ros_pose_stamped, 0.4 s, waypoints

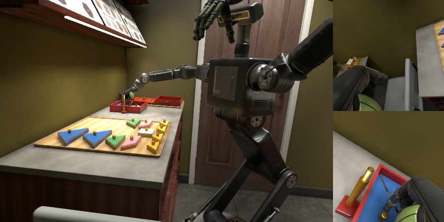R 402 -656 906, 9 6 -99, 83 -55 4, 7, tips 17 32 124, 17 62 125, 7 44 66, -10 42 58, -22 41 52. L 342 253 1276, 0 0 -100, -100 0 0, 96, tips 15 12 123, 21 -106 124, 4 -106 125, -13 -107 122, -28 -104 102. Base. Camera 705 789 1196, -38 -90 -22, -93 38 4
right_pose: {position: {x: 0.4022, y: -0.6563, z: 0.9055}, orientation: {x: -0.879, y: -0.474, z: -0.054, w: 0.007}}
right_gripper: {position: 0.0066}
right_thumb: {thumb_x: 0.0167, thumb_y: 0.0317, thumb_z: 0.1238}
right_index: {index_x: 0.0172, index_y: 0.0622, index_z: 0.1255}
right_middle: {middle_x: 0.0067, middle_y: 0.0444, middle_z: 0.0656}
right_ring: {ring_x: -0.0097, ring_y: 0.0419, ring_z: 0.0576}
right_little: {little_x: -0.0219, little_y: 0.0408, little_z: 0.0525}
left_pose: {position: {x: 0.3418, y: 0.2530, z: 1.2758}, orientation: {x: 0.708, y: -0.707, z: 0.000, w: 0.000}}
left_gripper: {position: 0.0960}
left_thumb: {thumb_x: 0.0150, thumb_y: 0.0120, thumb_z: 0.1231}
left_index: {index_x: 0.0211, index_y: -0.1057, index_z: 0.1242}
left_middle: {middle_x: 0.0040, middle_y: -0.1062, middle_z: 0.1253}
left_ring: {ring_x: -0.0126, ring_y: -0.1069, ring_z: 0.1215}
left_little: {little_x: -0.0282, little_y: -0.1044, little_z: 0.1022}
base: {forward: 0.0000, left: 0.0000, turn_left: 0.000}

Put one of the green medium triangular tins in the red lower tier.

right_pose: {position: {x: 0.4026, y: -0.6562, z: 0.9085}, orientation: {x: -0.879, y: -0.474, z: -0.051, w: 0.013}}
right_gripper: {position: 0.0137}
right_thumb: {thumb_x: 0.0152, thumb_y: 0.0264, thumb_z: 0.1248}
right_index: {index_x: 0.0153, index_y: 0.0663, index_z: 0.1255}
right_middle: {middle_x: 0.0062, middle_y: 0.0450, middle_z: 0.0705}
right_ring: {ring_x: -0.0098, ring_y: 0.0410, ring_z: 0.0629}
right_little: {little_x: -0.0214, little_y: 0.0394, little_z: 0.0568}
left_pose: {position: {x: 0.3417, y: 0.2530, z: 1.2759}, orientation: {x: 0.707, y: -0.707, z: 0.000, w: 0.001}}
base: {forward: 0.0000, left: 0.0001, turn_left: 0.000}
